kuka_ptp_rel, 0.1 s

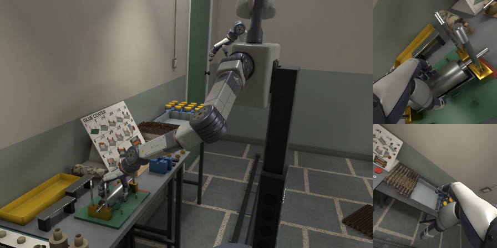R joints 1 70 52 131 87 -112 26, 340 -422 515, 0 0 -100, 100 0 0, 96, tips 15 -12 123, 21 106 124, 4 106 125, -13 107 122, -28 104 102. L joints -12 66 -19 88 40 -23 29, 441 523 47, 3 6 -100, -100 -7 -3, 63, tips 15 -8 124, 21 -85 125, 4 -86 125, -13 -86 122, -28 -88 109. Torso joints 903. Base. Camera -241 1412 701, 37 -88 -30, -91 -40 4

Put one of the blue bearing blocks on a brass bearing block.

L: PTP_REL {A1 -0.37, A2 0.20, A3 0.25, A4 0.26, A5 -0.09, A6 0.02, A7 0.25}
L: GRIP(64.5)
L: SET_thumb({thumb_x 0.0, thumb_y 1.0, thumb_z 0.0})
L: SET_index({index_x 0.0, index_y -1.1, index_z 0.0})
L: SET_middle({middle_x 0.0, middle_y -1.2, middle_z 0.0})
L: SET_ring({ring_x 1.0, ring_y -0.8, ring_z 0.0})
L: SET_little({little_x 0.0, little_y -1.9, little_z 0.0})
